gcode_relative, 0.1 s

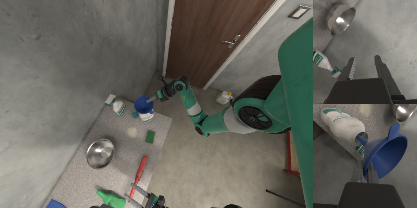R 325 -286 318, 63 19 -75, 52 62 59, 7. L 285 188 278, 97 -18 -16, 24 69 68, 40. Base. Head -75 69. Camera 215 -54 915, 10 -35 -93, -96 -27 0

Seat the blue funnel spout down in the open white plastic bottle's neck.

T1 G91 G1 X0.0 Y0.0 Z0.0 A0.0 B0.0 C0.0 S0.2
